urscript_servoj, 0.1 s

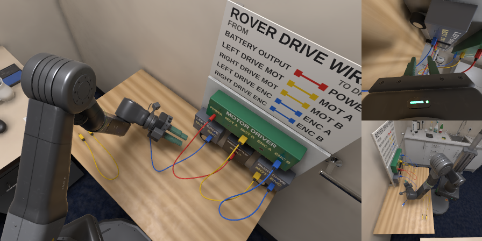R joints 47 57 96 -78 72 44, 243 -516 109, -70 -61 -37, -6 -47 88, 30. Torso joints 452. Camera -67 -296 843, 45 -30 -84, -47 -88 6
servoj([0.8143, 0.9964, 1.6786, -1.3605, 1.2552, 0.7612])
rq_move(186)
set_torso([0.452])

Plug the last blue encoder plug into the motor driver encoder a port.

servoj([0.7891, 0.9094, 1.5914, -1.0194, 1.1348, 0.4399])
rq_move(180)
